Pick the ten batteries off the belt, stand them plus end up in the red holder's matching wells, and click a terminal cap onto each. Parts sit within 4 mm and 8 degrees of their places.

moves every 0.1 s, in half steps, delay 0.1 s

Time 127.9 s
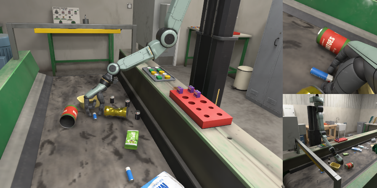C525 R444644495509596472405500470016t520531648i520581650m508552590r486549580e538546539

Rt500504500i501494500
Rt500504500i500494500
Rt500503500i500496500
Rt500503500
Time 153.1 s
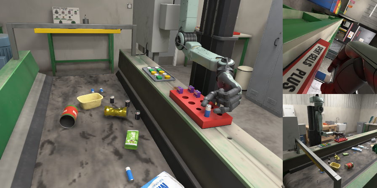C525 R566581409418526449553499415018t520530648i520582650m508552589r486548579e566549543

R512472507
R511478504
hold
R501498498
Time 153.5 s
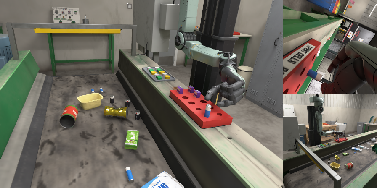C525 R568577410418526449553499415018t520530648i520582650m508552589r486548579e565549543

hold
hold
R495494504500502500500i500501500
R487488507499504497500t500504499i500496499m500500499
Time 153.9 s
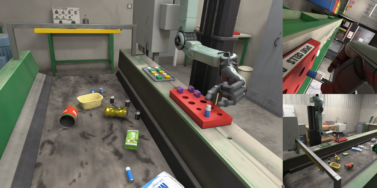C525 R568576410418526450552499415018t520530648i520583650m508552589r486548579e565549543

R475482511498508495500t500500501i499500500m500500501
R462478518499512493500t500501500i500499500m500501500
R447478525499518490500t501506499i501494499m500500498r500500498
R434480532497522489500t500501500i500501500m500501500r500500501
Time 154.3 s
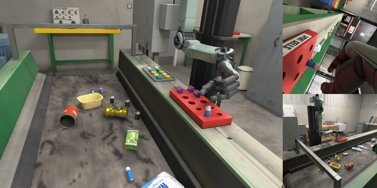C525 R559572414415531457544496410014t520533648i521580649m508553589r486549579e564549547

R431484537498522487500t500503500i500498500m500499500r500500499
R429490541501524487500t499496501i499503501m500500502r500500501
R429494541502526488500m500500501
R429500541502526488500
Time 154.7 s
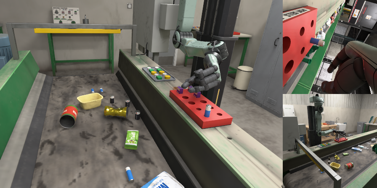C525 R543570423413540473526492404015t519532649i520581650m508552589r486548579e563549552

R430506543502526488500
R432510547503526490500
R432510547503528490500
R433512545504528489500
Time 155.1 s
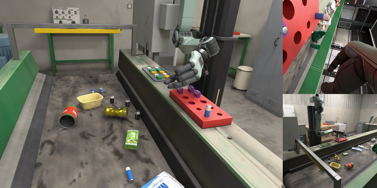C525 R527572434413549491506492400017t519531649i520582650m508552590r486548579e564549555

R433512545504526489500
R435516546505526491500
R434520548505526491500
R436522549505524491500
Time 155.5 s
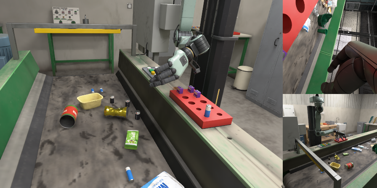C525 R513576446418556510486496401017t519531649i520582650m508552590r486548579e565549556

R438522550506524494500
R438522550506524494500
R439524551504524493500
R438526553505524496500
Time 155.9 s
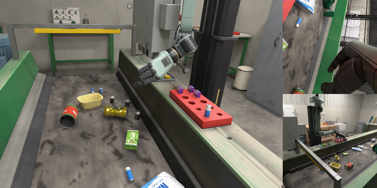C525 R499582458425560526468501405017t519531649i520582650m508552590r486548579e567549556

R439528555505524496500
R442530555503522495500
R442530555505522496500
R441528556504522497500
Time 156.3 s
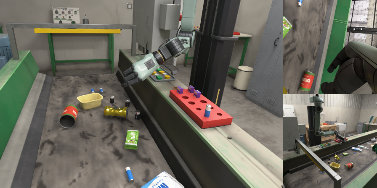C525 R486588471434562541451506413017t519531649i520582650m508552590r486548579e569549555

R444530556502520497500
R448530556502520497500
R449530559501518498500
R450530561500518500500
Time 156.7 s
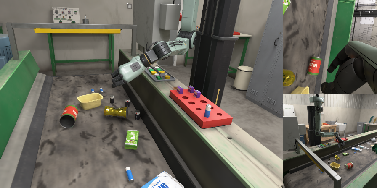C525 R474595485443564551439508421017t519531649i520582650m508552590r486548579e570549553

R451530564500518500500
R451530562500516500500
R454530561500516500500
R454530561498518499500
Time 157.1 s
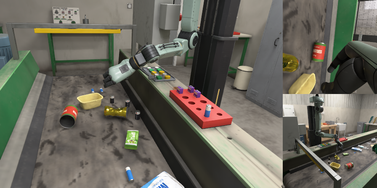C525 R463602499451565559429509431017t519531649i520582650m508552590r486548579e570549551

R454532561498516499500
R456532562498516499500
R457530565497516501500
R457530565496514503500
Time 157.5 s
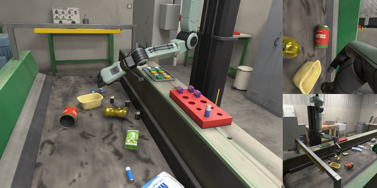C525 R454609514460567563420509441017t519531649i520582650m508552590r486548579e568549547

R457530568497514501500
R457528570497514501500
R457528570496514503500
R459530569495514502500
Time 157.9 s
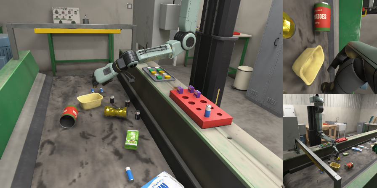C525 R445616530468568565414507450017t519531649i520582650m508552590r486548579e564549544

R459532569495514502500
R459532569495512502500
R461532570495512502500
R462532573495512502500
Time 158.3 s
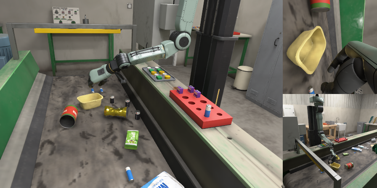C525 R436624546475571565409504459017t519531649i520582650m508552590r486548579e556549543

R464530572493512501500
R468528569493512501500
R472528562494510503500
R478530552494508503500
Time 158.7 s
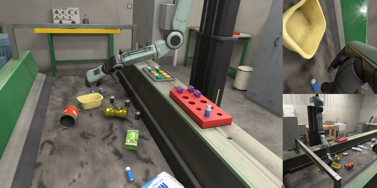C525 R429632563480575563405501469017t519531649i520582650m508552590r486548579e546548544

R484532537495506502500
R489530524
R494520515498502499500
R497510505
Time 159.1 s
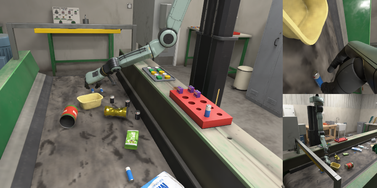C525 R426637568482577562404501471017t519531649i520582650m508552590r486548579e539546545

hold
R500500500
R500500500
hold
R500502500
R500508500
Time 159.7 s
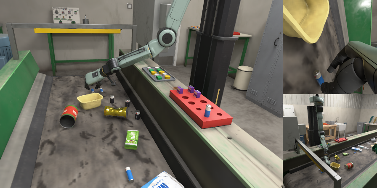C525 R427638568482577562404501471017t519531649i520582650m508552590r486548579e538546545

R500516500
R499520502
R500520500
R503518499
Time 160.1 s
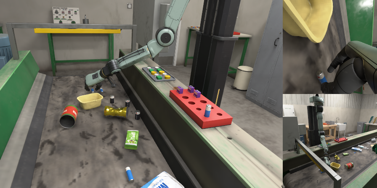C525 R427641568482577562404501471017t519531649i520582650m508552590r486548579e535545545

R502516501
R500512500
R500508500
hold
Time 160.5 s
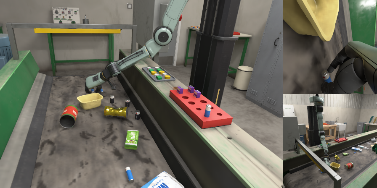C525 R427644568482577562404501471017t519531649i520582650m508552590r486548579e532544545

hold
Ri500499500
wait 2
Rt500505500i500496500
Rt500506500i500495500
Rt500506500i501494500
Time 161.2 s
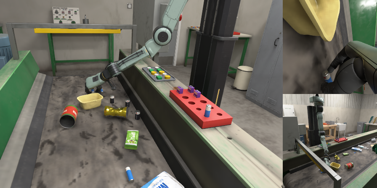C525 R427644568482577562404501471014t519534649i520580650m508552590r486548579e532544545

Rt500505500i501494500
Rt500505500i501493500
R502502501500500500500t500505500i501493500
Rt500505500i501492500
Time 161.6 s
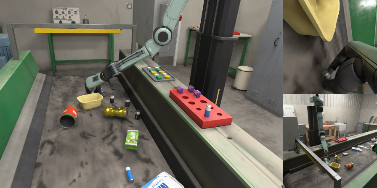C525 R427644568482577562404500471004t519540649i521575651m508552590r486548579e533544545

Rt500503499i501493498
R502504501t501510496i502487495m500500497r500500498
Rt502517494i503482493m500499496r500500496
R502502501t502519493i503481493m500500496
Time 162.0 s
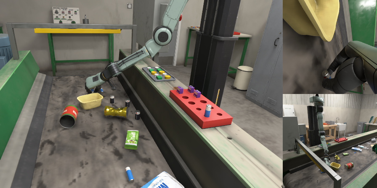C525 R427644568482577562404500471002t519541649i521572650m508552587r486549577e533544545

R502498501t502518494m500500496r500500497
R500494500m500500496r500500497
R498488499t502515496i503484495m500500496r500500497
R501484498t501509497i502489497m500500496r500501497
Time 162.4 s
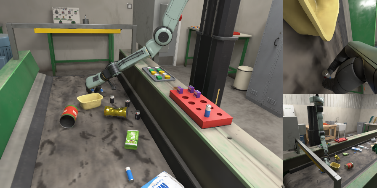C525 R427643568482577562404500471002t520542648i521572650m508552583r487549574e534545545

R500482500t501508498i502491498m500500496r500501497
R499478502m500500496r500501497
R500478500i501491497r500501497
R501484498m500501498
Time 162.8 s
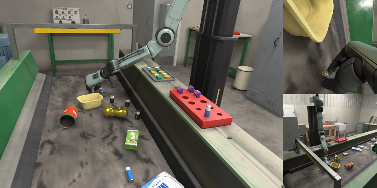C525 R427639568482577561404501471003t520541649i522572651m508553578r486550570e538546545

R498492499
Rm500501499r500501499
hold
hold
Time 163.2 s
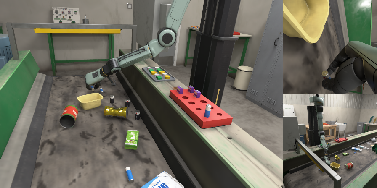C525 R427638568482577562404501471003t520540649i521572650m508554576r486551568e538546545

R501492498
R504484497
R506474494
R511466485497502501500
